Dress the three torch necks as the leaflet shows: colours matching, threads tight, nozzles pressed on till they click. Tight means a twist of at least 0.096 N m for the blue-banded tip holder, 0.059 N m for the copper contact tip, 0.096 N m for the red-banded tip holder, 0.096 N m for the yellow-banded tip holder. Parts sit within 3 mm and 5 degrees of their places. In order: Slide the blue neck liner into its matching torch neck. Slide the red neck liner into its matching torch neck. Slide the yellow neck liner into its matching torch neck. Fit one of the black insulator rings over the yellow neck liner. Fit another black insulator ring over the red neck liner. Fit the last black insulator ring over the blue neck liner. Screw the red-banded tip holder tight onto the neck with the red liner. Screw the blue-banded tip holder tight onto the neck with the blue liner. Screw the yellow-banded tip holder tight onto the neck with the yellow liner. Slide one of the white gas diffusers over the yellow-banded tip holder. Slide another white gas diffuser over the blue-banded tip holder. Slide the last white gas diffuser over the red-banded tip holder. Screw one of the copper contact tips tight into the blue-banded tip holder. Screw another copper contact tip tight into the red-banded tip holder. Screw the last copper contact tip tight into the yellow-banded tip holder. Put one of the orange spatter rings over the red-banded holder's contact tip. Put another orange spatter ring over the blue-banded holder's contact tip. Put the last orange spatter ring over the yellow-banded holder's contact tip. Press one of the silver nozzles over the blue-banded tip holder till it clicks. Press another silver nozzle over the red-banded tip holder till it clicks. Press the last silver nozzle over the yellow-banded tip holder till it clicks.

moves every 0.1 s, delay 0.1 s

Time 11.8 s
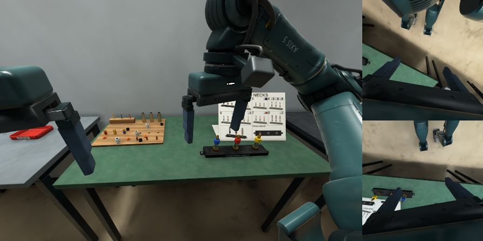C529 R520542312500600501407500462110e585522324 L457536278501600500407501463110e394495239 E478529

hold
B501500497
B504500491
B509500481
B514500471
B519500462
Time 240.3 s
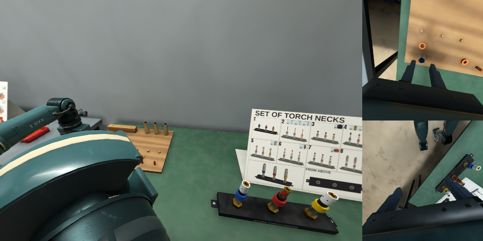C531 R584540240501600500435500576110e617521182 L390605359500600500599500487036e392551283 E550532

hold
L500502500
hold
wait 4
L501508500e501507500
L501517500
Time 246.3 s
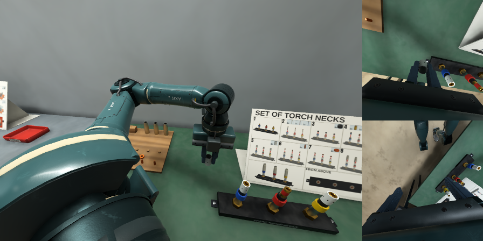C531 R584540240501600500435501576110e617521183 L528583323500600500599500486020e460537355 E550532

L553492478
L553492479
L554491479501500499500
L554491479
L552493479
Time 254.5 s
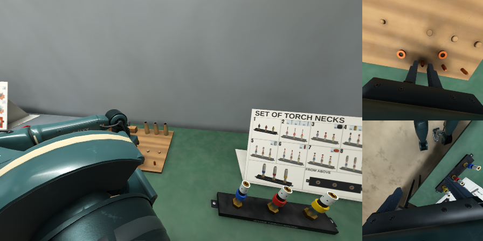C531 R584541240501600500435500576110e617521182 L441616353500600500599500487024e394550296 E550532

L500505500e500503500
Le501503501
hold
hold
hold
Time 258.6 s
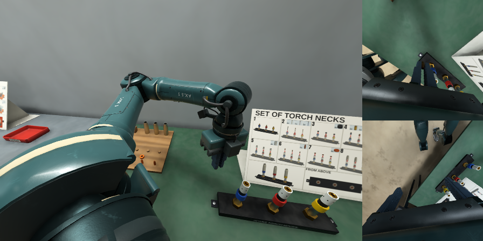C531 R584540240501600500435501576110e617521183 L535579314499600500593501538008e473532355 E550532

L543494477500492499500
L535501481500493499500
L520509489
L507512497
L500508501
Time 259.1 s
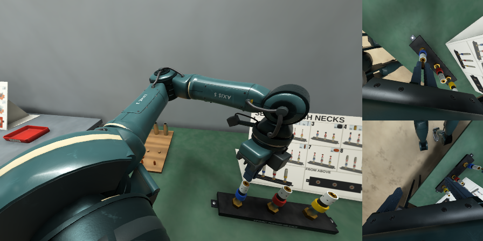C531 R584540240501600500435500576110e617521183 L550580306500600500589500546008e490529352 E550532

L499503500500500500500
hold
L500500500
hold
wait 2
L500503500
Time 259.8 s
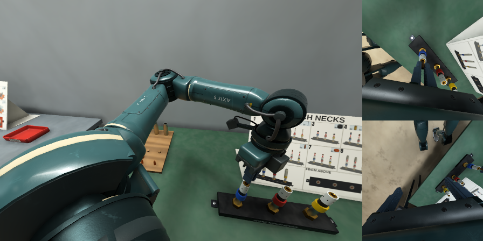C531 R584540240501600500435500576110e617521183 L550581306500600500589500546008e490530352 E550532

L500506500
L500507500
L500506500
L500504500
L500503500
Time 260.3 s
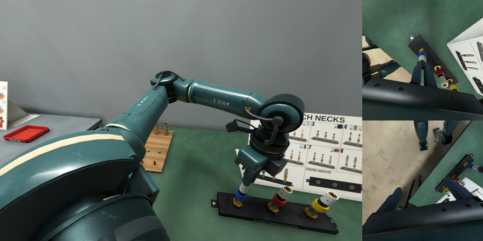C531 R584540240501600500435500576110e617521183 L550584306500600500589500546008e490532352 E550532

hold
hold
L500502500500522500500
L499503500500544500500
L499503500500555500500
L499503500500556501500
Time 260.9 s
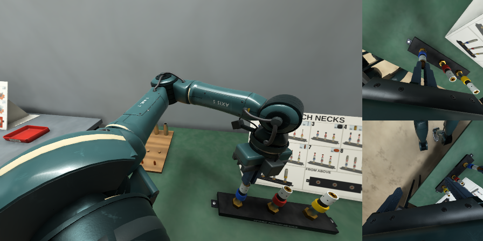C531 R584540240501600500435500576110e617521183 L550584306501600500600499509008e490533353 E550532

L499503500500557501500
L500503500500556501500e500503501
L500503500500556500500
L500503500500556500500
L500503500500557500500
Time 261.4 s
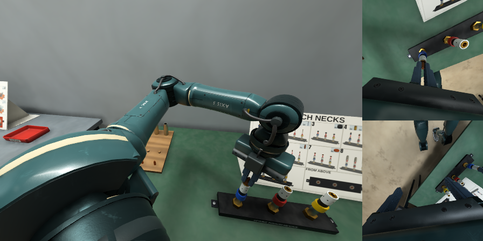C531 R584540240501600500435500576110e617521183 L550584306500600500561500420008e491535353 E550532

L500503500500557501500
L500503500500557501500
L500503500500556500500
L500503500500556500500
L500503500500556501500e501502500
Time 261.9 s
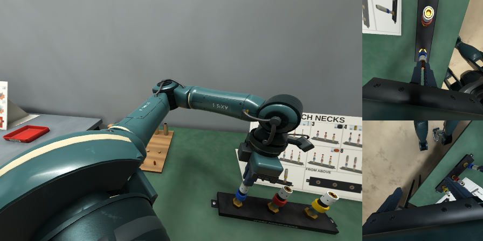C531 R584540240501600500435500576110e617521183 L550584307500600500465500406008e491538353 E550532

L500503500500556501500
L500503500500557500500
L500503500500557500500
L501503500501556501500
L501503500501556501500
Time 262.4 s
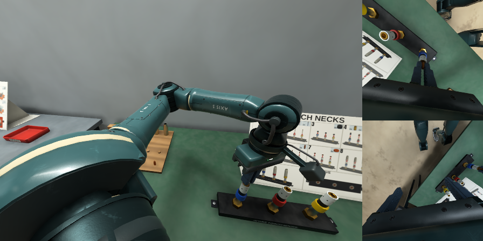C531 R584540240501600500435500576110e617521183 L550584307500600500402500480008e491540353 E550532

L501503500500556500500
L501503500500557500500
L500503500500557500500e501502499
L500503500500556501500
L500503499500556501500
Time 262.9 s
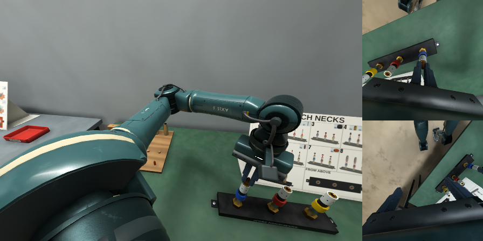C531 R584540240501600500435500576110e617521183 L550584307500600500431500572008e492542353 E550532

L500503499500556500500
L500503499500557500500
L500503499501557501500
L500502499501553501500
L500499500500534500500
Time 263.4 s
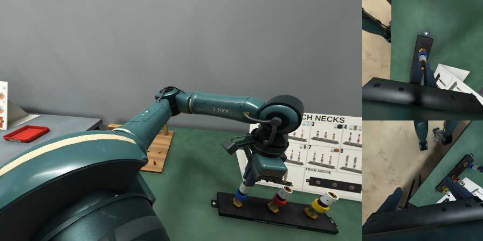C531 R584540240501600500435500576110e617521183 L550584307500600500531500595008e492545353 E550532

L500497500500514500500
L500496500
hold
hold
L500496500501500500514
L500496500501500500508
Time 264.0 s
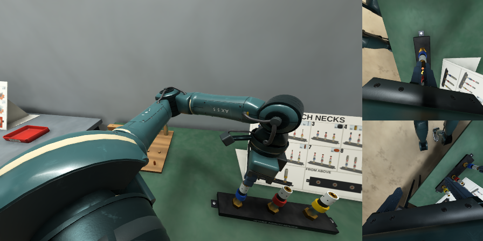C531 R584540240501600500435500576110e617521182 L550584306500600499543500590008e492545353 E550532

hold
hold
L500502500500488500500e499495500
L500502500500466500500
L499502500499450500500
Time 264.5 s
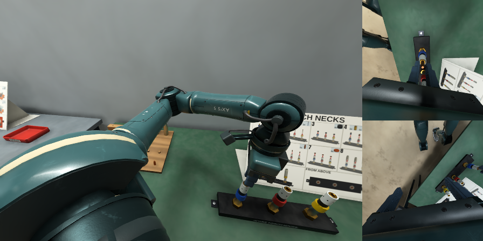C531 R584540240501600500435500576110e617521182 L550583306500600500537500593016e492543353 E550532

L500502500499445500500
L500502500500444500500
L500501500500444500500
L500501500500443499500
L499502500500443499500
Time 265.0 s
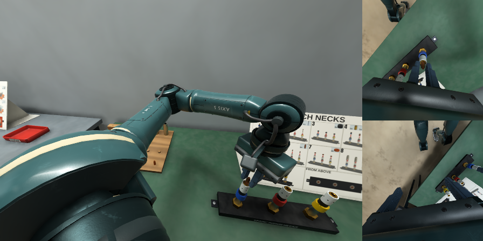C531 R584540240501600500435500576110e617521183 L550583306500600500446500584016e492542353 E550532

L499502500500443500500e499495500
L500502500500444500500
L500501500500444499500
L500501500500444499500
L500500501500444500500
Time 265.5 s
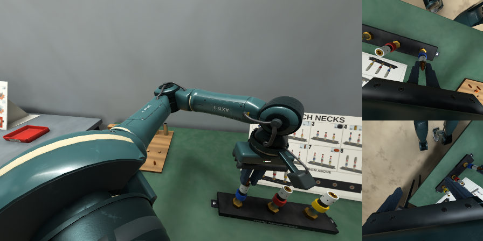C531 R584540240501600500435500576110e617521183 L550585306500600500400500497016e492541353 E550532

L500499500500444500500e498494501
L500499500500443499500
L500500500500443499500
L500501500499444500500
L500500500499444500500e498494500
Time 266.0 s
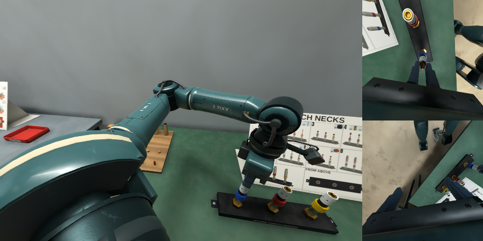C531 R584540240501600500435500576110e617521182 L550585307500600500459500409016e491539353 E550532

L500500500500444500500
L500500500501444500500
L500500500500444500500
L500500500500443499500
L500500500500443499500
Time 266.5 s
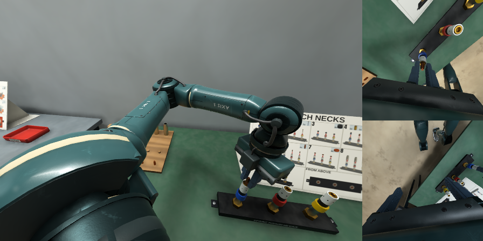C531 R584540240501600500435500576110e617521183 L550585307500600500547500412016e491536353 E550532

L499500500500444500500e499492499
L499500500500443500500
L500500500500443500500
L500500500500444500500
L500500500500444500500
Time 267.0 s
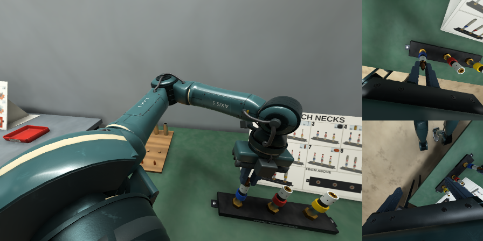C531 R584540240501600500435500576110e617521183 L550585306500600500600500494016e490533353 E550532

L500500500500456500500
L500500500500478500500
hold
L500500500500499500500
L500500500500500500484
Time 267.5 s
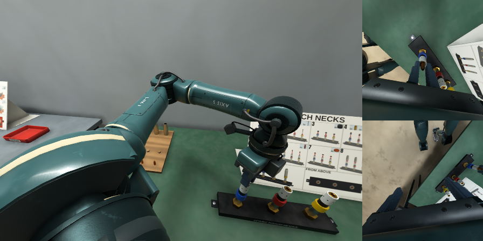C531 R584540240501600500435500576110e617521183 L550585307500600500586500552016e490532352 E550532

hold
hold
hold
hold
hold
L500500500500523500500
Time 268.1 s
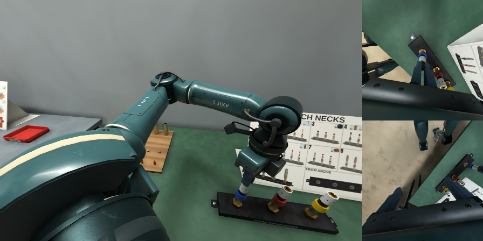C531 R584540240501600500435500576110e617521183 L550585307500600500585500552008e490532352 E550532

L500500500500545500500e499502501
L500500500500555500500
L500500500500556500500
L500500500500557500500
L500500500500557501500
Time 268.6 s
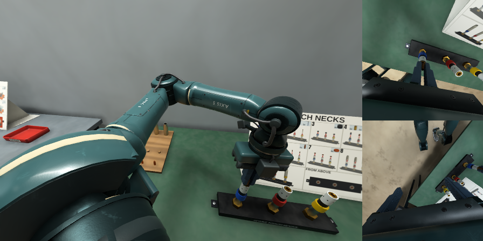C531 R584540240501600500435500576110e617521183 L550585307500600500599500483008e490534353 E550532

L500500500500556501500
L500500500500556500500e500501500
L500500500500557500500
L500500500500556501500
L500500500500556501500
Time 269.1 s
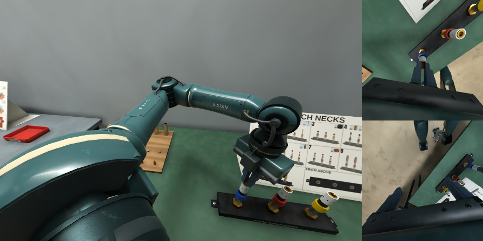C531 R584540240501600500435500576110e617521183 L550585307500600500527500404008e491537353 E550532

L500500500500556500500
L500500500500556500500
L500500500501556500500
L500500500501556500500
L500500500500557500500
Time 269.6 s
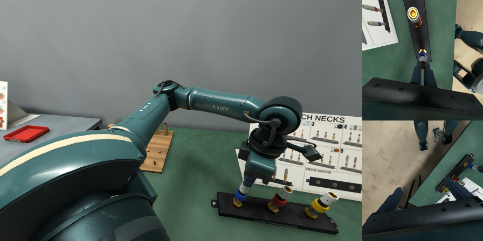C531 R584540240501600500435500576110e617521183 L550585307500600500441500419008e491539353 E550532

L500500500500556501500e501502500
L500500500501556500500
L500500500501556500500
L500500500500557500500
L500500500500556500500
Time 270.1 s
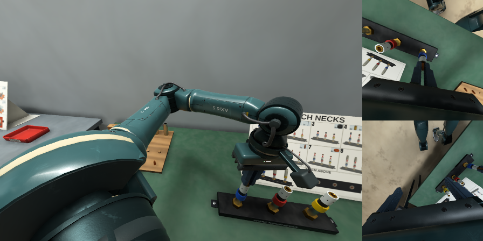C531 R584540240501600500435500576110e617521183 L550585306500600500400500508008e491541353 E550532

L500500500500557500500e500501500
L500500500501557500500
L500500500501556500500
L501500500500556501500
L501500500500557501500
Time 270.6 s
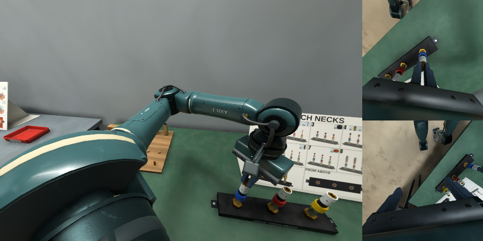C531 R584541240501600500435500576110e617521182 L550585307500600500454500589008e492543353 E550532

L501500500500557500500
L500500500501552500514
L500500500501534500508
hold
L500500500500502500500
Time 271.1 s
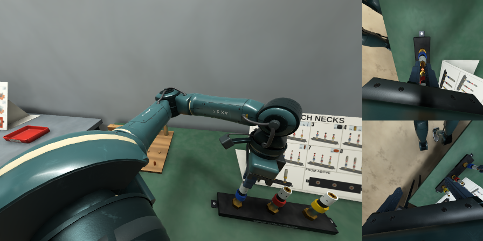C531 R584541240501600500435500576110e617521182 L550585307500600500541500591019e492545353 E550532

hold
hold
Re500501500 L500500500500477500500e499496500
L500500500500455500500
L500500500500444500500
L500500499500444499500
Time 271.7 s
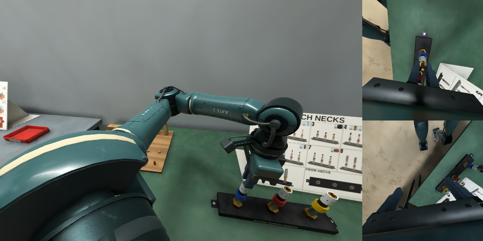C531 R584540240501600500435500576110e617521182 L550585307500600500513500599016e492544353 E550532

L500500499500444499500
L500500500500444499500e499495500
L500500500499443500500
L500500500499443500500
L500499500500444499500
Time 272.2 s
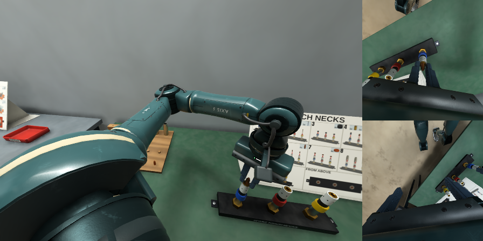C531 R584540240501600500435500576110e617521183 L550585306500600500422500563016e492542353 E550532

L500500501500444499500e498493500
L500500500500444500500
L500500500500444500500
L500500500500443500500
L500500500500444499500
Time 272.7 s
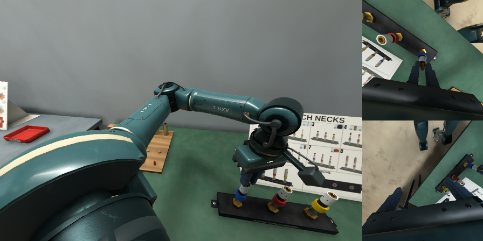C531 R584540240501600500435500576110e617521182 L550585306500600500405500468016e492540353 E550532

L500500500500444499500
L500500500500444500500
L500500500500443500500e499494500
L500500500500444500500
L500500500500443499500
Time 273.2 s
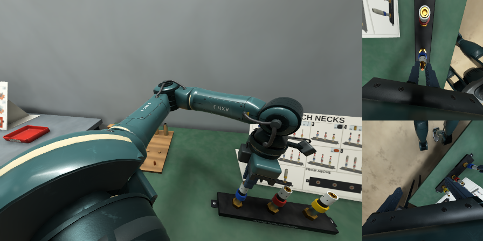C531 R584540240501600500435500576110e617521182 L550585306500600500488500401016e491538353 E550532

L500500500500444499500
L500500500500444500500e498492500
L500500500500444500500
L500500500500443500500
L500500500500443500500
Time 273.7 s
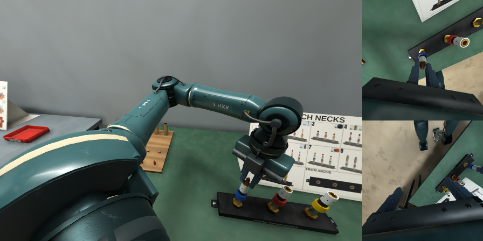C531 R584540240501600500435500576110e617521183 L550585307500600500571500430016e491535353 E550532

L500500500500443500500
L500500500500444499500
L500500500500444499500
L500500500500447500500
L500500500500466500500e500494499
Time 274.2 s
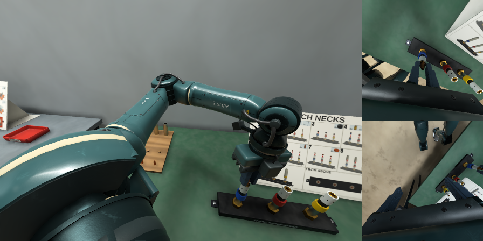C531 R584540240501600500435500576110e617521183 L550585306500600500597500524016e490533353 E550532

L500500500500487500500
hold
L500500500500500500484
hold
L500500500
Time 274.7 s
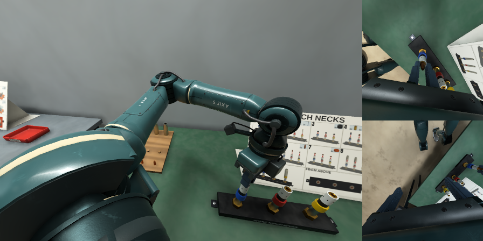C531 R584540240501600500435500576110e617521183 L550585306500600500585500552012e490532352 E550532

hold
hold
hold
L500500500500523500500
L500500500500545500500
L500500500500556501500
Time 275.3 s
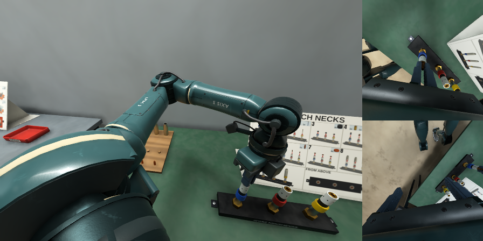C531 R584540240501600500435500576110e617521183 L550585306500600500595500533008e490532352 E550532

L500500500500556500500
L500500500500556500500
L500500500500557500500
L500500500500556500500e502502499
L500500500500556500500
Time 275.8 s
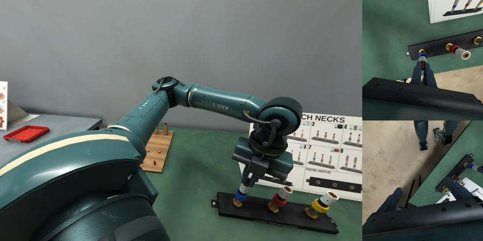C531 R584540240501600500435500576110e617521182 L550585306500600500571500430008e491536353 E550532

L500500500500557500500
L500500500500557500500
L500500500500556500500
L500500500500557500500
L500500500501556500500e502502499
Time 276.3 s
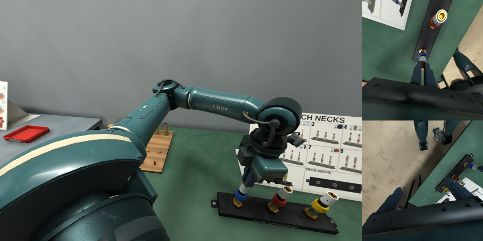C531 R584540240501600500435500576110e617521182 L550585307500600500487500401008e491538353 E550532

L500500500501556500500
L500500500500557501500
L500500499500557501500
L500500499501556500500
L500500499500557500500e502501499
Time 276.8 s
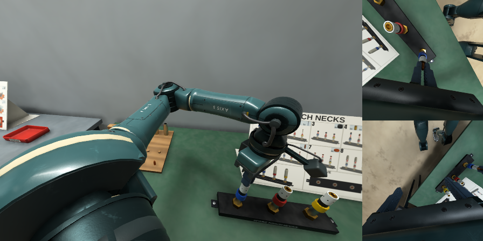C531 R584540240501600500435500576110e617521182 L550585307500600500409500458008e491540353 E550532

L500500499500557500500
L500500499500557500500
L500500499500556500500
L500500499500556501500
L500500499501557500500
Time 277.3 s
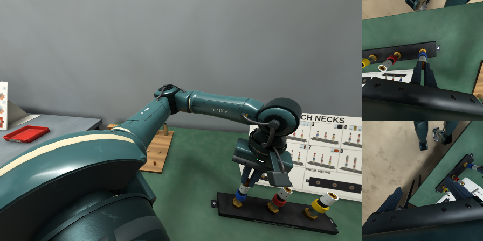C531 R584541240501600500435500576110e617521182 L550585307500600500423500564009e492543353 E550532

L500500499500557500500
L500500499500556501500e502500499
L500500499500556501500
L500500499500556500500
L500500500500553500514
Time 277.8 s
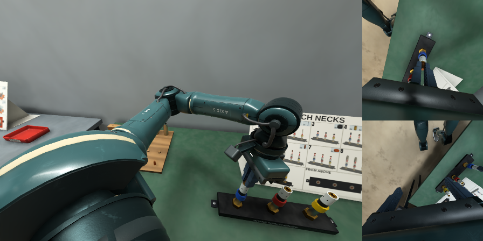C531 R584540240501600500435500576110e617521182 L550585307500600500514500599009e492544353 E550532

L500500500500534500508
L500500500500513500500
hold
hold
hold
L500500500500478500500
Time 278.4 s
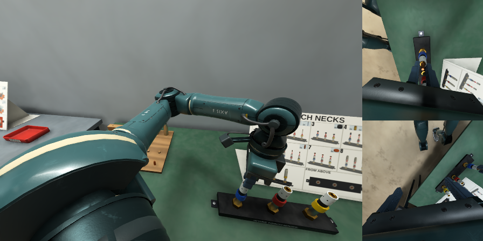C531 R584540240501600500435500576110e617521182 L550585307500600500543500590017e492545353 E550532

L500500500500456500500
L500500500500445500500e499493500
L500499500500444500500
L500499500500445500500
L500500500500444500500
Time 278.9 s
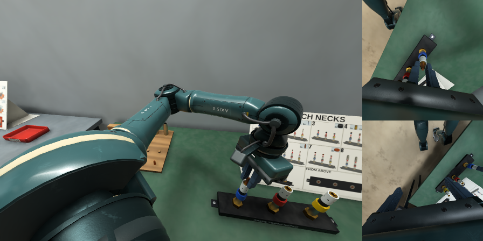C531 R584540240501600500435500576110e617520183 L550584307500600500464500593017e492542353 E550532

L500500500500444499500
L500500500500444499500
L500500500500445500500
L500500500500444500500
L500500500500444500500e498494501
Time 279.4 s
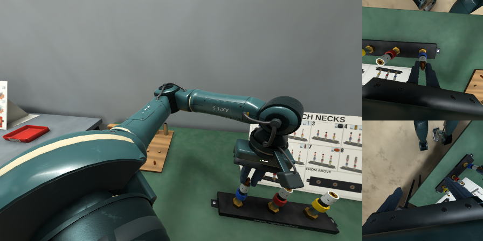C531 R584540240501600500435500576110e617520183 L550585307500600500400500510017e492541353 E550532

L500500500500445499500
L500500500500444499500
L500501500500444500500
L500500500500444500500
L500500500500444499500
